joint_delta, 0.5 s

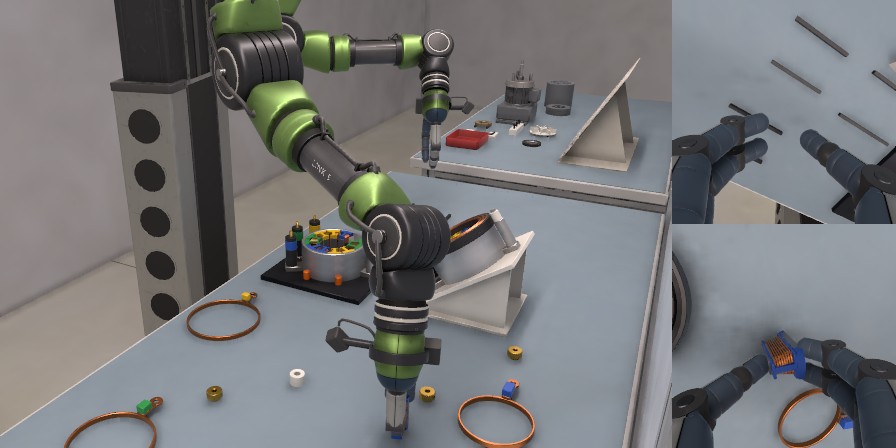R joints 40 11 62 -17 -59 -127, 406 -482 848, -3 34 -94, -7 94 34, 22, tips 0 -20 144, 12 19 146, -12 19 146. L joints 22 -14 105 40 -96 83, 362 258 951, 0 0 -100, 22 -98 0, 26, tips 0 22 146, 12 -21 147, -12 -21 147. Torso joints 841. Base. Camera 488 -1136 1365, -22 90 -38, 97 24 0

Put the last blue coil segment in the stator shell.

R478452626499402523485t500519492i500484495m500485495 L501500500500500499499t500500500i500500500m500500501 B500500500
